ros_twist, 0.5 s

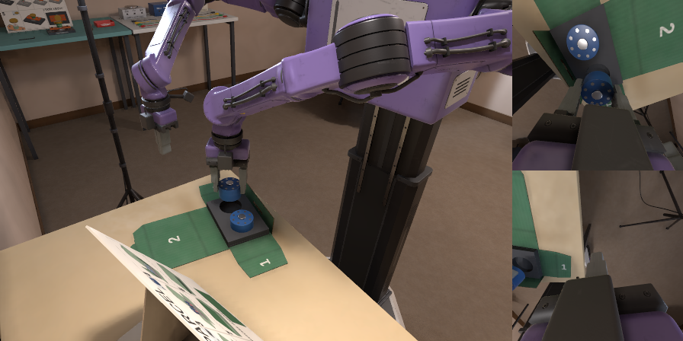R 413 -393 105, 0 0 -100, 8 -100 0, 0. L 367 -164 83, 0 0 -100, 67 -74 0, 55. Base. Camera 768 373 589, -55 -61 -57, -74 67 1

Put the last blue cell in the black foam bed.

right_twist: {linear: {x: 0.000, y: 0.000, z: 0.000}, angular: {x: 0.00, y: 0.00, z: 0.00}}
right_gripper: {position: 0.000}
left_twist: {linear: {x: 0.002, y: 0.001, z: -0.046}, angular: {x: 0.00, y: 0.00, z: 0.00}}
left_gripper: {position: 0.049}
cmd_vel: {linear: {x: 0.000, y: 0.000}, angular: {z: 0.000}}
